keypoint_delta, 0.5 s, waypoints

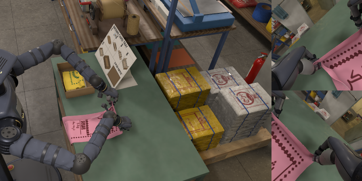R 69 1353 992, -1 100 5, 86 -1 52, 0, tips 13 37 126, 17 50 125, 7 48 126, -10 43 56, -22 42 51. L -4 1356 1179, 2 100 -5, -98 1 -19, 0, tips 17 -43 124, 25 -51 126, 6 -45 124, -10 -43 56, -22 -42 51. Base. Camera 2270, 8 72 69, 99 -11 0

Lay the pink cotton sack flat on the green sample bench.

R572530528514500504514498504t505531488i502485494m498489493r500500500l500500500 L572529529515501505515498505t501478490i495513495m498509495r500500500l500500500 B500500500
